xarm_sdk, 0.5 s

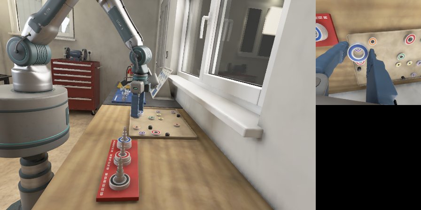R 447 -311 909, 8 8 -99, 68 72 11, 51. Base. Camera 115 -991 1156, 51 81 -27, 86 -51 9
arm.set_servo_cartesian([446.6, -310.9, 909.0, 173.8, 0.1, 136.7])
arm.set_gripper_position(483)
base.move(0.0, 0.0, 0.0)

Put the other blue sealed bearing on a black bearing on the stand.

arm.set_servo_cartesian([376.5, -418.7, 926.7, 174.4, 0.3, 145.4])
arm.set_gripper_position(393)
base.move(0.0, -0.2, 0.0)
